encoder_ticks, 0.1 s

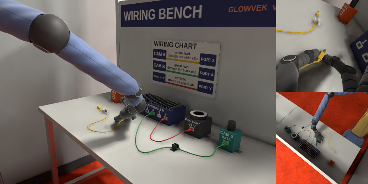R joints 57 59 -93 66 -26 47 105, 798 -469 25, 24 80 -55, 95 -9 28, 67, tips 0 -18 176, 15 127 155, -15 16 178. Torso joints 930. Base. Camera 87 -1428 518, 63 73 -28, 76 -65 1
2694,2719,995,2796,1758,2588,3247,67,0,-18,176,15,127,155,-15,16,178,930,0,0,2048

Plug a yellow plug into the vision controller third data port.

2694,2719,995,2796,1758,2588,3247,67,0,-18,176,15,127,155,-15,16,178,930,0,0,2048
